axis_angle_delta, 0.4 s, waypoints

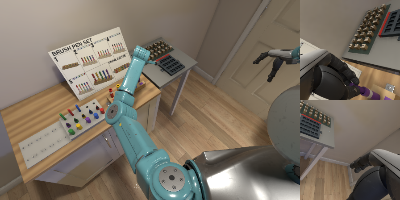R 484 -296 302, 0 0 -100, 100 0 0, 96, tips 15 -12 123, 21 106 124, 4 106 125. L 680 275 142, 3 5 -100, -100 -8 -4, 1, tips 15 -38 124, 24 -54 125, 7 -55 125. Base. Camera 53 309 742, 56 -11 -82, -10 -99 6

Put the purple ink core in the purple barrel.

right position: 0.0 0.0 0.0
left position: 0.0 0.0 -2.2; rotation: 0.13 -0.99 -0.01 0.1; gripper: 0.0; thumb: 0.0 -0.2 0.0; index: 0.0 0.1 0.0; middle: 0.0 0.1 0.0
base: 0.0 0.0 0.0
